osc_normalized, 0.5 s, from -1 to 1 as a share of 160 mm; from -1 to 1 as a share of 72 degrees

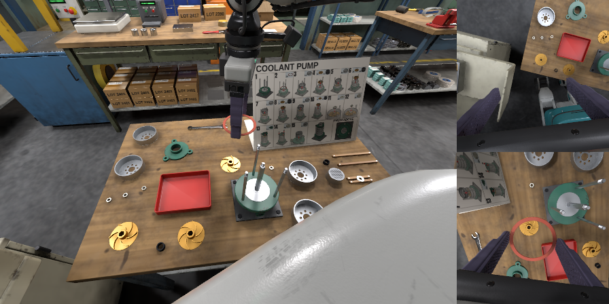R 444 -236 211, 0 0 -100, -76 65 0, 89. L 397 192 461, 0 0 -100, 0 -100 0, 128. Base. Head -29 49. Camera 139 -37 501, 58 -31 -75, -48 -88 0

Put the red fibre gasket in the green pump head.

[-0.435, 0.027, 0.040, -0.002, 0.000, -0.098, -0.35, 0.000, 0.000, 0.000, 0.000, 0.000, 0.000, -1.00, 0.000, 0.000, 0.000, 0.000, 0.000]
